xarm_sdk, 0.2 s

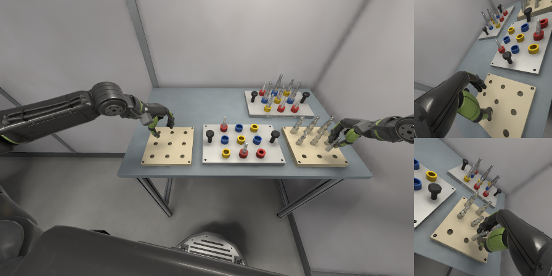R 509 -381 115, 0 0 -100, 99 13 0, 4, tips 15 38 124, 24 57 125, 6 57 125, -10 42 58, -22 41 52. L 448 244 127, 1 -1 -100, -90 43 -1, 46, tips 15 -16 124, 23 -78 126, 7 -77 125, -10 -41 66, -21 -39 59. Base. Camera 97 13 550, 62 12 -77, 18 -98 0
right.set_servo_cartesian([509.4, -380.6, 115.5, 179.9, -0.2, 97.4])
right.set_gripper_position(38)
right.move_thumb(14.8, 37.5, 124.4)
right.move_index(24.2, 57.0, 125.4)
right.move_middle(5.7, 56.6, 124.8)
right.move_ring(-10.3, 41.9, 58.0)
right.move_little(-21.7, 41.4, 52.4)
left.set_servo_cartesian([447.8, 243.8, 127.0, -179.6, -0.2, -115.4])
left.set_gripper_position(408)
left.move_thumb(15.0, -16.4, 124.3)
left.move_index(23.4, -77.5, 125.5)
left.move_middle(6.9, -77.4, 125.4)
left.move_ring(-10.1, -40.5, 65.9)
left.move_little(-21.0, -39.1, 59.2)
base.move(0.0, 0.0, 0.0)

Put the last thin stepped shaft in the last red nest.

right.set_servo_cartesian([501.2, -325.6, 115.3, 179.9, -0.2, 99.9])
right.set_gripper_position(0)
right.move_thumb(15.8, 45.3, 122.3)
right.move_index(23.1, 52.3, 123.6)
right.move_middle(5.7, 54.0, 124.0)
right.move_ring(-9.8, 42.2, 56.9)
right.move_little(-21.4, 41.6, 51.2)
left.set_servo_cartesian([447.9, 243.8, 127.0, -179.5, -0.3, -115.4])
left.set_gripper_position(409)
left.move_thumb(14.7, -15.7, 124.8)
left.move_index(23.4, -78.2, 125.5)
left.move_middle(6.8, -78.1, 125.2)
left.move_ring(-10.2, -40.6, 66.1)
left.move_little(-21.1, -39.2, 58.9)
base.move(0.1, 0.0, 0.0)
